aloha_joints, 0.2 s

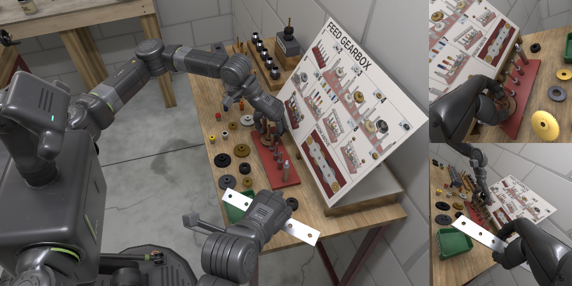R joints 106 59 -82 118 -96 44 -162, 508 -107 138, 25 28 -93, 62 69 37, 26, tips 15 26 124, 23 67 125, 7 67 125, -10 43 56, -22 42 51. L joints 106 51 -88 93 89 -60 9, 591 203 62, 0 0 -100, -82 57 0, 30, tips 15 -24 124, 24 -69 126, 7 -69 126, -10 -40 66, -22 -39 59. Torso joints 183. Base. Camera 404 -448 782, 2 67 -74, 98 -14 -10
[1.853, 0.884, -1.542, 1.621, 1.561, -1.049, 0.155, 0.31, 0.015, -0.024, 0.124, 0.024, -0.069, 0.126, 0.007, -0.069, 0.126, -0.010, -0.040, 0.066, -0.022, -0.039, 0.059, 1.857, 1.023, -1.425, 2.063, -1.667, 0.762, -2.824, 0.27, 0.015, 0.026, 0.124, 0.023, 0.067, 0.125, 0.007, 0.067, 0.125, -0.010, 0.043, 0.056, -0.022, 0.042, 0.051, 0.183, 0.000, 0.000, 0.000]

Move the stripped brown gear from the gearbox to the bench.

[1.843, 0.886, -1.544, 1.624, 1.553, -1.040, 0.156, 0.32, 0.015, -0.024, 0.124, 0.024, -0.069, 0.126, 0.007, -0.069, 0.126, -0.010, -0.040, 0.066, -0.021, -0.039, 0.059, 1.857, 1.023, -1.424, 2.063, -1.667, 0.762, -2.824, 0.12, 0.018, 0.050, 0.116, 0.022, 0.053, 0.122, 0.006, 0.057, 0.120, -0.010, 0.043, 0.056, -0.021, 0.042, 0.051, 0.183, 0.000, 0.000, 0.000]
